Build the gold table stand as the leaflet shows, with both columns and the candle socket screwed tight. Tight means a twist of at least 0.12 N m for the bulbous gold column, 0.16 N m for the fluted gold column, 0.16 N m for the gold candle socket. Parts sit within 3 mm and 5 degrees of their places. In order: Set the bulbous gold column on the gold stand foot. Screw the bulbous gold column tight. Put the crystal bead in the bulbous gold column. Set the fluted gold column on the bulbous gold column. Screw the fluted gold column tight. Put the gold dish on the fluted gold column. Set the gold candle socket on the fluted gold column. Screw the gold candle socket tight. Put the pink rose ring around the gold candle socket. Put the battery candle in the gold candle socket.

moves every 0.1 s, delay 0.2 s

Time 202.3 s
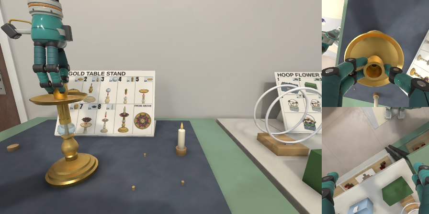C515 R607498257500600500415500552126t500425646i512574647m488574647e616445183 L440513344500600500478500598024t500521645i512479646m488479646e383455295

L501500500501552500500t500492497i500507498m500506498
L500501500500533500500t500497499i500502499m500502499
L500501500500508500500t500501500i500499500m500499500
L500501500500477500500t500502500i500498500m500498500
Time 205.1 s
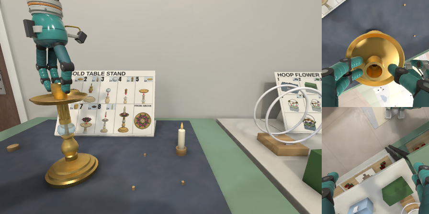C515 R607498257500600500415500552126t500425646i512574647m488574647e616445183 L440513343500600500588500453043t500531645i512470646m488471646e383454295

L500500500500444500500t500494499i500504500m500504500
L500500500500464500500t500498500i500502500
L500500500500487500500t500496500i500504500m500504500
hold
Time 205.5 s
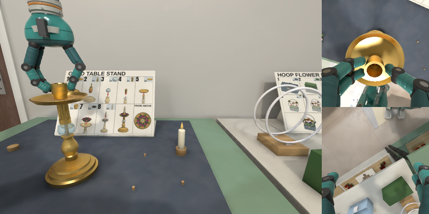C515 R607497257500600500415500552126t500425646i512574647m488574647e616445183 L440513343500600500596500526032t500525645i512475646m488475646e383455295

Li500504500
L500500500500504500500t500497499i500502500
L500500500500524500500t500489496i500508498m500507498
L500500500500545500500t500482493i500514496m500513496
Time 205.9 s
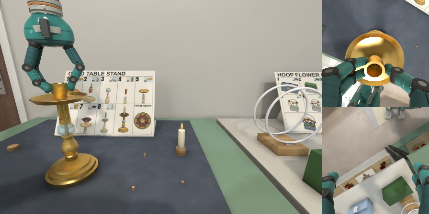C515 R607497257500600500415500552126t500425646i512574647m488574647e616445183 L440513343500600500593500537027t500523646i512478647m488478646e383455295

L500501500500554500500t500482493i500514495
L499501500500556500500m500513496e499497498
L499500500500556500500t500484494i500512496m500512496
L499500500500556500500t500485495m500511497
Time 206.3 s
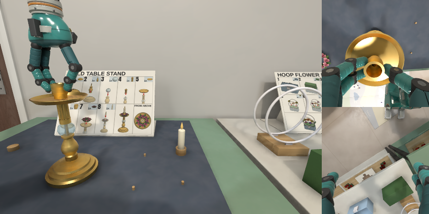C515 R607497257500600500415500552126t500425646i512574647m488574647e616445183 L440513343500600500599500484024t500521645i512479646m488479646e383455295

L499501500500557499500i500511497m500510497
L499501500500557499500t500486495
L499501500500556500500i500510497
L499501501500557500500m500509497
